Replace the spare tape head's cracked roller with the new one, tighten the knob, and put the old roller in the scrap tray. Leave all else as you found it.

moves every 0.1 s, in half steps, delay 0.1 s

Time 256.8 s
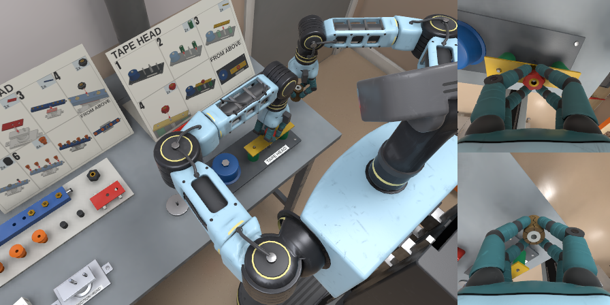C560 R552714429500600500600500496009t520488631i519514631m481513631r481488631e628657420 L528714389500600500565500576007t519511630i519489630m481489630r481511630e474657334

L500498498500478500500t499511501i500490501m500489501r500510501e500496500
L499498496500442500500i500491501m500490501r500509501
L499500496500404500500t500503500i500496500m500495500r500504500
L499500496500372500500i500499500m500499500
L501500496500356500500e500502500
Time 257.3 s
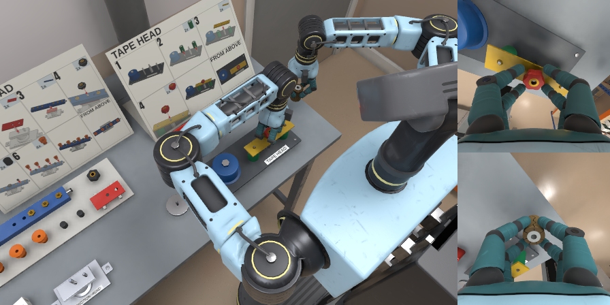C560 R552714429500600500600500496009t520488631i519514631m481513631r481488631e628657420 L528713389501600500528500596027t519522631i519478631m481478631r481521631e474657334

L500498498500350502500
L500498498500348502500
L500498498500348502500
L501500496500348500500
L499500496500348500500
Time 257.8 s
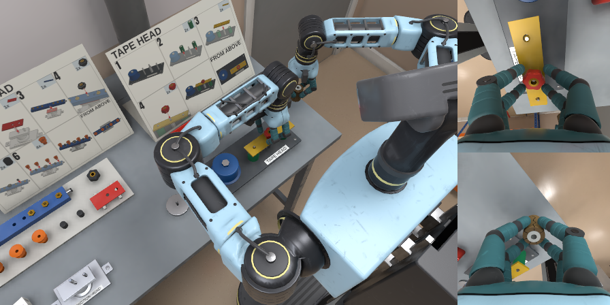C560 R552714429500600500600500496009t520488631i519514631m481513631r481488631e628657420 L528713389500600500434500575027t519522631i519479631m481479631r481521631e475658334

L499500496500348500500e502508500
L499498498500348500500
L500498498500348500500
L500498498500346500500
L500500498500346500500
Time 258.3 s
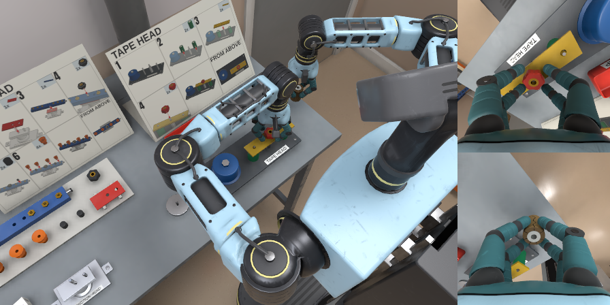C560 R552714429500600500600500496009t520488631i519514631m481513631r481488631e628657420 L528713389500600500401500483027t519522631i519479631m481479631r481521631e475660334

L499500498500346500500e504510501
L499500496500348500500
L499498496500348500500
L501498496500348500500
L500498498500348500500
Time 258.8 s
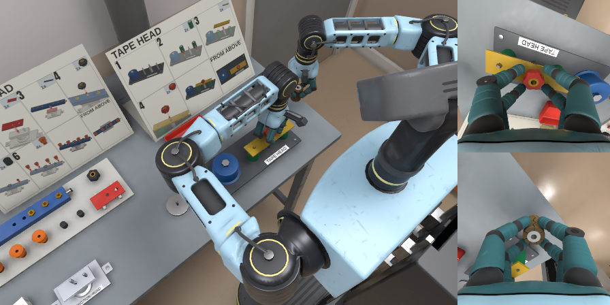C560 R552714429500600500600500496009t520488631i519514631m481513631r481488631e628657420 L528713389500600500463500407027t519522631i519479631m481479631r481521631e475663334

L500498498500348500500e502514499
L499500498500348500500
L499500496500346500500
L499500496500346500500
L499498496500346502500
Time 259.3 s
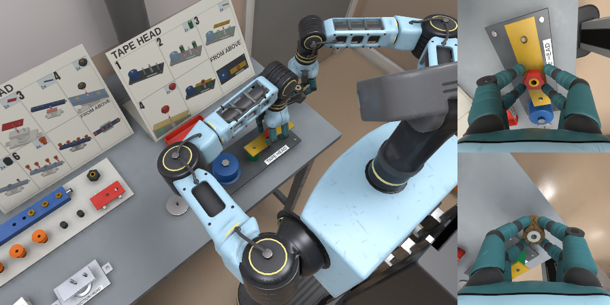C560 R552714429500600500600500496009t520488631i519514631m481513631r481488631e628657420 L528713389500600499560499420027t519522631i519479631m481479631r481521631e476666333

L500498498500348502500e506516499
L500498498500356502500
L500500498500394500500
L501500496502436500500
hold
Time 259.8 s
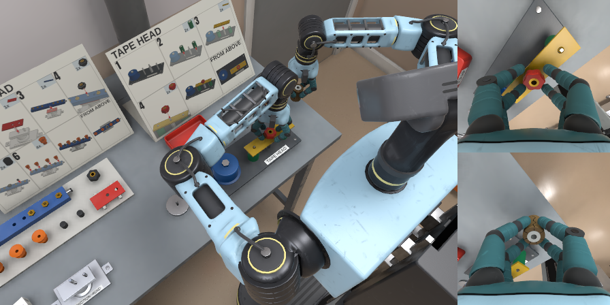C560 R552714429500600500600500496009t520488631i519514631m481513631r481488631e628657420 L528713389500600499600500492027t519522631i519479631m481479631r481521631e477669333

hold
L499498498500498500500
hold
hold
L501500496500504500500t500495500i500505500m500504500r500495500
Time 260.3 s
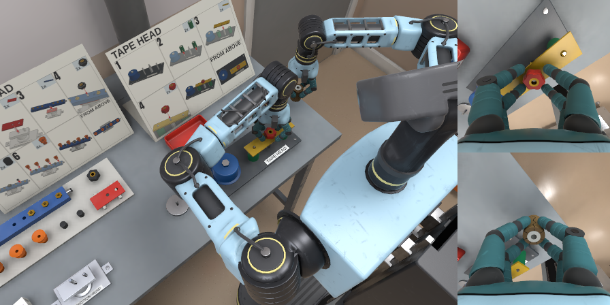C560 R552714429500600500600500496009t520488631i519514631m481513631r481488631e628657420 L528713389500600500600500496027t519522631i519479631m481479631r481521631e477669333

L501500496500508500500t500490500i500509500
L501500496500512500500t500496500i500504500m500504500
L500498498500524500500t500496500i500504500m500504500r500495500
L499498498500558500500t500497500i500503500m500504500r500495500
L499498498500596500500m500504500
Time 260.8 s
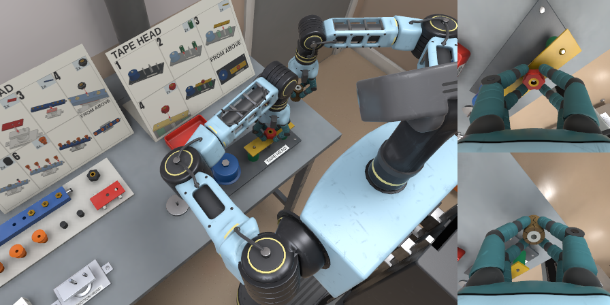C560 R552714429500600500600500496009t520488631i519514631m481513631r481488631e628657420 L528713389500600499599500483012t519514631i519485631m481484631r481515631e477669333

L499498496500628500500t500498499i500503499m500504499r500496499e492478500
L501500496500642498500t500494498i500511496m500511496r500489496
L501500496500650498500t499490495i500517492m500517492r500483492
L501498496500652498500
L500498498500652500500i500514494m500513495r500487494
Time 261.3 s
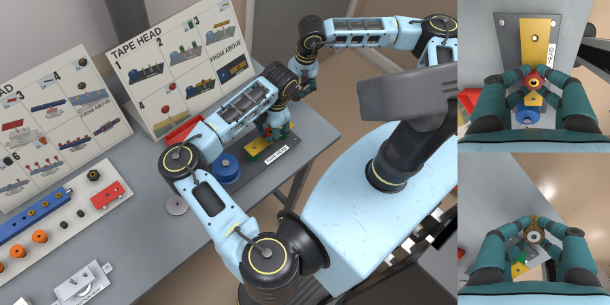C560 R551714429500600500600500496009t520488631i519514631m481513631r481488631e628657420 L528714389500600499548499412004t519510629i519490630m481490629r481510630e476665334

L499496498502652500500t500494497i500513494m500511495e497480503
L499496496500652500500
L499498496500654498500
L499498496500654500500t499494498i500512495r500488495
L499498496500654500500e498482501
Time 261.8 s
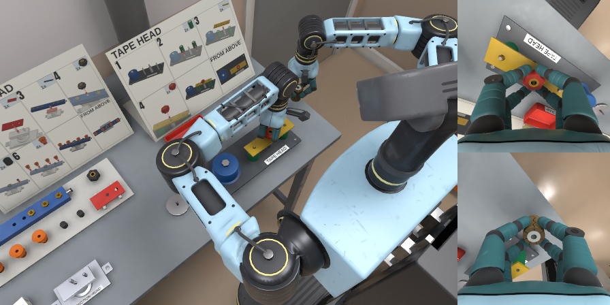C560 R552714429500600500600500496009t520488631i519514631m481513631r481488631e628657420 L528714389500600500450500413003t519509629i519490630m481490629r481510630e475662334

L501496496500652500500
L501498496500652500500
L499498496500652500500
L499498496500654500500t499495498i500511495m500509496r500490495
L499498496500654500500t499496498i500510495m500508496
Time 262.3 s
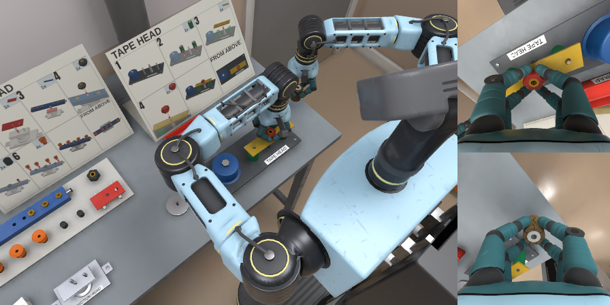C560 R552714429500600500600500496009t520488631i519514631m481513631r481488631e628657420 L528714389500600500400500497003t519509629i519490630m481490629r481510630e475660334

L499498496500654500500i500510496m500508497r500491496e500488502
L499498496500652500500
L499498498500652500500m500509496
L499498498500652500500t500495498i500511495m500510496r500489495
L499498498500652498500e500486502
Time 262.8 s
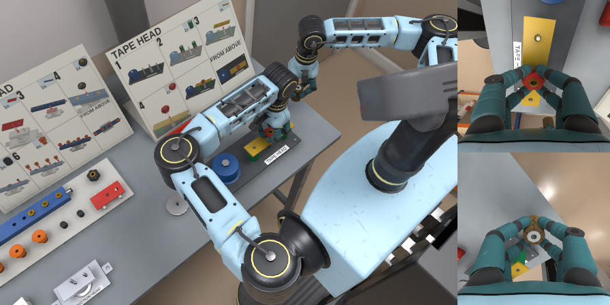C560 R552714429500600500600500496009t520488631i519514631m481513631r481488631e628657420 L528714389500600500445500584004t519510629i519490630m481490629r481510630e475658334

L499498496500654498500
L499498498502654499500
L499498498502654500500
L499498498502646500500
L499498498500606500500
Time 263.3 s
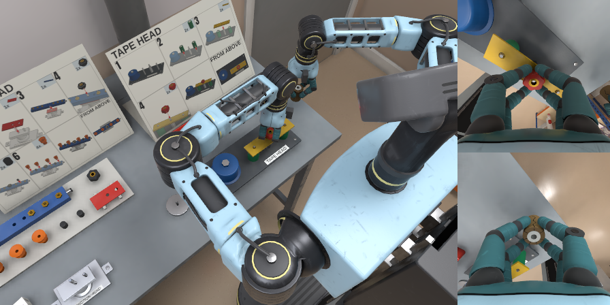C560 R552714428500600500600500496009t520488631i519514631m481513631r481488631e628657420 L528714389500600500543500590003t519509629i519490630m481490629r481510630e474657334

L499498498500562500500
hold
hold
hold
hold
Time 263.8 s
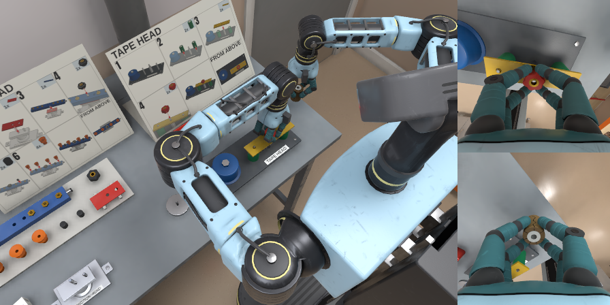C560 R552714429500600500600500496009t520488631i519514631m481513631r481488631e628657420 L528714389500600500565500576003t519509629i519490630m481490629r481510630e474656334

L500498498500498500500m500509496r500490495
L500498498500494500500t499499500i500505498m500504498r500495498
L500498498500488500500t499506501i500496500m500496500r500504500
L499498498500478500500t499511501i500490501m500490501r500510501
L499498498500442500500t499511501i500489501m500489501r500511501e500498500
L499498496500404500500t500509501i500489501m500489501r500510501
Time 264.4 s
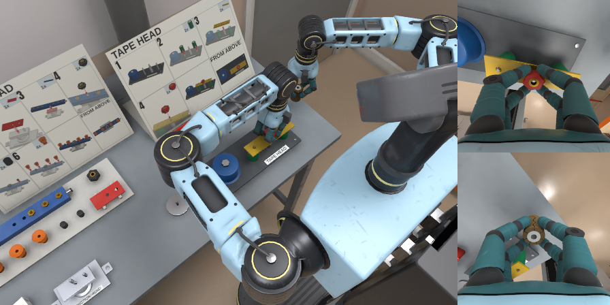C560 R552714429500600500600500496009t520488631i519514631m481513631r481488631e628657420 L528714389500600500559500580015t519516630i519485630m481485630r481515630e475657334

L501498496500372500500t500503501i500495501m500494501r500504501
L501498496500356500500i500499500m500499500
L501498496500350500500i500501500m500501500e502508500
L501500496500348500500t500499500
L500500498500346502500
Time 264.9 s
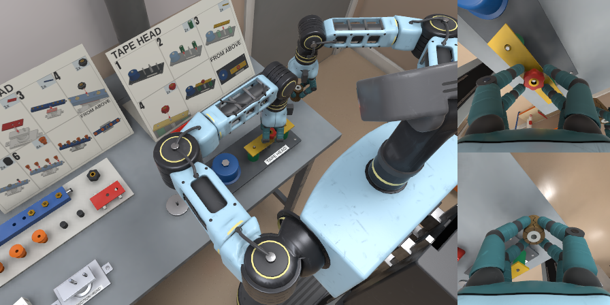C560 R552714429500600500600500496009t520488631i519514631m481513631r481488631e628657420 L528714389501600500478500598027t518522631i519478631m481478631r481522631e474658334

L500500498500346502500e502504500
L500498498500346500500
L499498496500346500500
L499498496500346500500
L499500496500346500500
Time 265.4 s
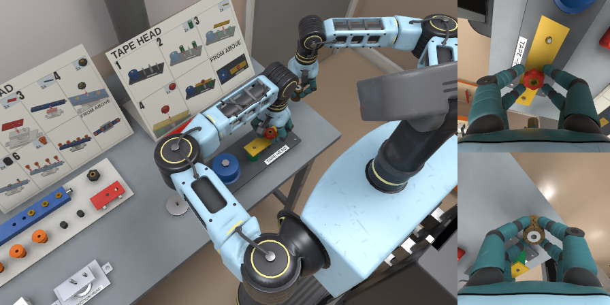C560 R552714429500600500600500496009t520488631i519514631m481513631r481488631e628657420 L528714389500600500405500532026t518521631i519479631m481479631r481521631e475659334

L499500498500348500500e502508500
L500500498500348500500
L500498498500348500500
L500498498500346500500
L499498498500346500500
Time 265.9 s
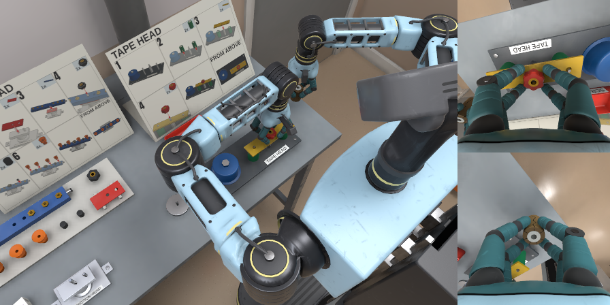C560 R552714429500600500600500496009t520488631i519514631m481513631r481488631e628657420 L528714389500600500423500436026t518521631i519479631m481479631r481521631e475661334

L499500498500346500500e502514499
L499500496500346500500
L501498496500346500500
L501498496500346500500
L501500496500346500500e506514501
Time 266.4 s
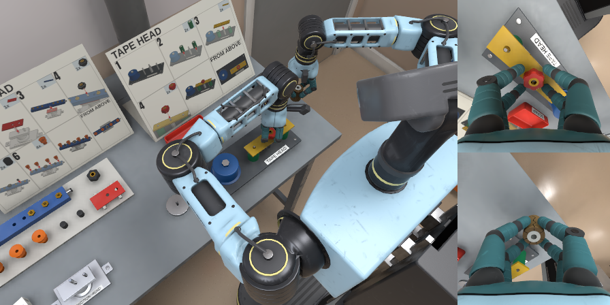C560 R552714429500600500600500496009t520488631i519514631m481513631r481488631e628657420 L528714389500600499516500401026t518521631i519479631m481479631r481521631e476665334

L499500496500346500500
L499500498500348502500
L499498498500348502500
L500498498500354500500
L501498496502392500500
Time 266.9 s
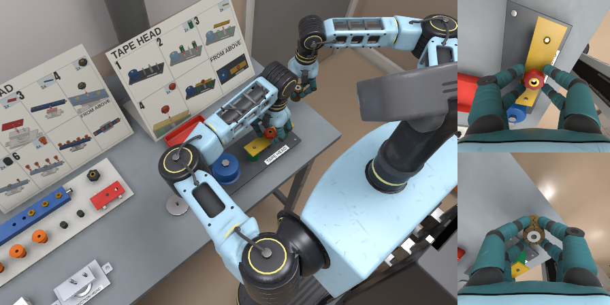C560 R552714429500600500600500496009t520488631i519514631m481513631r481488631e628657420 L528714389500600499592500462026t518521631i519479631m481479631r481521631e477668333

L501500496502436500500
hold
hold
hold
hold
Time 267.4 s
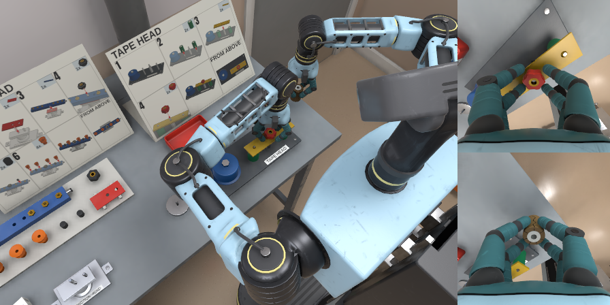C560 R552714429500600500600500496009t520488631i519514631m481513631r481488631e628657420 L528714389500600500600500499026t518521631i519479631m481479631r481521631e477670333

L500498498500504500500t500495500i500505500m500505500r500494500
L499498498500506500500m500509500
L499498498500512500500t500495500m500504500r500494500
L499500496500524500500t500495500i500505500m500504500r500494500
L501500496500558500500t500496500i500505500m500503500e497486503
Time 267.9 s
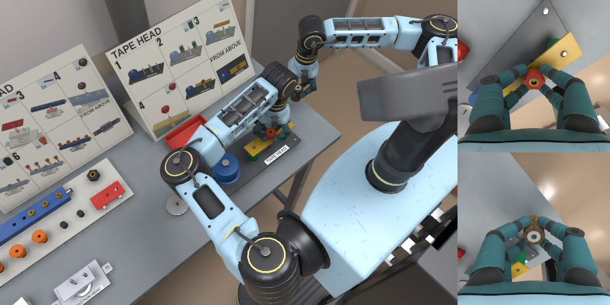C560 R552714429500600500600500496009t520488631i519514631m481513631r481488631e628657420 L528714389500600500600500493015t518515631i519484631m481485631r481515631e477669333

L501500496500596500500t500499500i500502500m500502500r500497499
L500498498500628500500t500494498i500509497m500510497r500490496
L499498498500644500500t500490496i500515494m500516494r500484493
L499498498500652498500t500490496i500515494r500484493
L499498498500654498500t500493497i500511495m500512495r500487494e497480503
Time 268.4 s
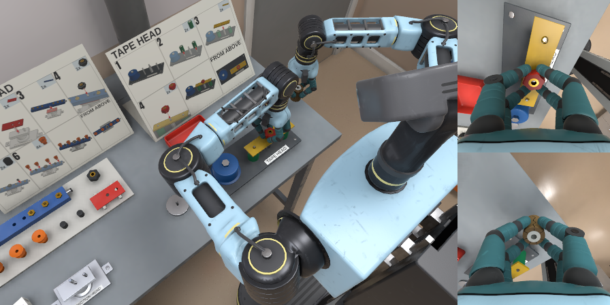C560 R552714429500600500600500496009t520488631i519514631m481513631r481488631e628657420 L528714389500600500566500425004t519510630i519489630m481490630r481510630e476666334

L501498496500656498500t500495498i500508496m500508496r500490496
L501498496500656500500t499497499i500506498m500506498r500492497
L501498496500654500500t499498499i500504498m500504498r500494497
L501498496500654500500t499499500i500504499r500495498e499480504
L499498498500654500500i500503498m500503498
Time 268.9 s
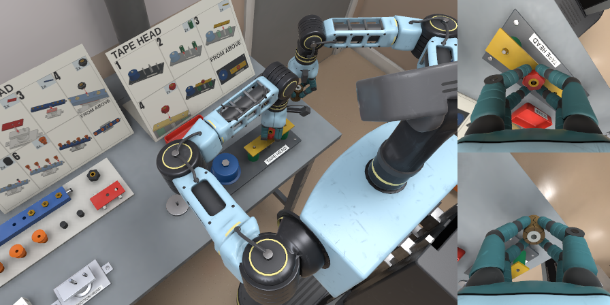C560 R551714429500600500600500496009t520488631i519514631m481513631r481488631e628657420 L528714389499600500470500405005t519510630i519489630m481489630r481511630e475663334

L499498498500656500500i500503499m500503499
L499498496500656498500r500495498
L499498496500656498500t500499499i500503499
L500498498500654500500
L500498498500654500500i500503499m500503499r500496499e500484502
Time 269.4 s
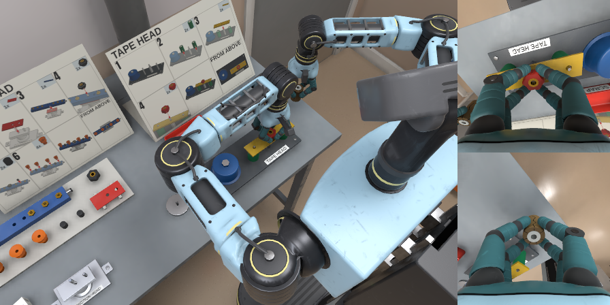C560 R552714429500600500600500496009t520488631i519514631m481513631r481488631e628657420 L528714389500600500403500478006t519510630i519488630m481489630r481511630e475661334

L501498496500654500500i500504498m500504498r500495498
L501498496500652500500t499497499i500506497m500506497r500493497
L499498496502640500500
L499498496502622500500r500492497
L499496496500606500500t499498499i500508497m500506498r500491496
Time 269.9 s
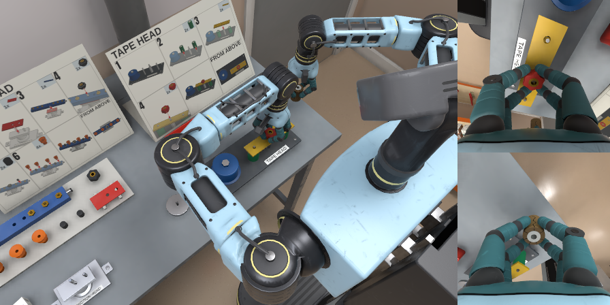C560 R552714429500600500600500496009t520488631i519514631m481513631r481488631e628657420 L528714389500600500426500567005t520508629i519487630m481491629r481512631e474658334

L499496496500594500500m500505498
L499496496500588500500i500508498r500491497
L499496496500584498500t498500500i500507498m500502499r500491497e500488502
L499496496500580500500t498501500r500492497
L497496497500574500500i500506498m500499500r500492497
